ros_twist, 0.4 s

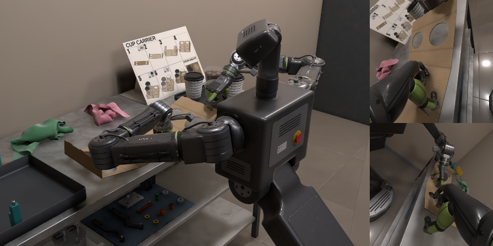R 383 -230 86, 1 17 -98, 6 98 17, 35, tips 15 12 111, 15 82 112, 6 44 74, -10 40 66, -21 39 59. L 425 12 -1, 1 0 -100, -66 75 0, 30, tips 16 -16 107, 16 -77 108, 6 -44 74, -10 -41 66, -21 -39 60. Base. Camera -650 1088 842, 61 -66 -44, -74 -67 0

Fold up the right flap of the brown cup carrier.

right_twist: {linear: {x: 0.002, y: 0.052, z: -0.082}, angular: {x: -0.10, y: -0.01, z: 0.00}}
right_gripper: {position: 0.027}
right_thumb: {thumb_x: 0.000, thumb_y: 0.010, thumb_z: 0.001}
right_index: {index_x: 0.000, index_y: -0.009, index_z: 0.000}
right_middle: {middle_x: -0.003, middle_y: 0.000, middle_z: 0.000}
right_ring: {ring_x: -0.002, ring_y: 0.000, ring_z: 0.002}
right_little: {little_x: -0.001, little_y: 0.003, little_z: 0.000}
left_twist: {linear: {x: 0.000, y: 0.000, z: 0.000}, angular: {x: 0.00, y: 0.00, z: 0.00}}
left_gripper: {position: 0.033}
left_thumb: {thumb_x: 0.002, thumb_y: 0.001, thumb_z: 0.000}
left_index: {index_x: 0.000, index_y: 0.000, index_z: 0.000}
left_middle: {middle_x: 0.000, middle_y: 0.000, middle_z: 0.000}
left_ring: {ring_x: 0.000, ring_y: 0.000, ring_z: 0.000}
left_little: {little_x: 0.000, little_y: 0.000, little_z: 0.000}
cmd_vel: {linear: {x: 0.000, y: 0.000}, angular: {z: 0.000}}
